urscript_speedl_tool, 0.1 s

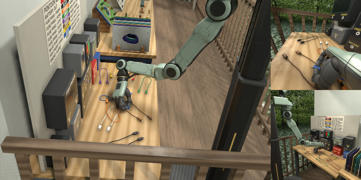R 12 965 1288, 41 88 -26, -54 0 -84, 0, tips 23 47 127, 25 74 129, 8 52 81, -14 49 72. Base. Camera 964, 3 54 84, 100 -6 0

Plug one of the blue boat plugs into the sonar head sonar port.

speedl(in_tool([0.006, 0.010, -0.009, 0.00, 0.00, 0.00]), a=5)
rq_move(254)
set_thumb([0.000, -0.060, 0.010])
set_index([-0.011, 0.030, 0.011])
set_middle([0.000, 0.001, 0.040])
set_ring([0.000, -0.004, 0.041])
set_base([0.000, 0.000, 0.00])
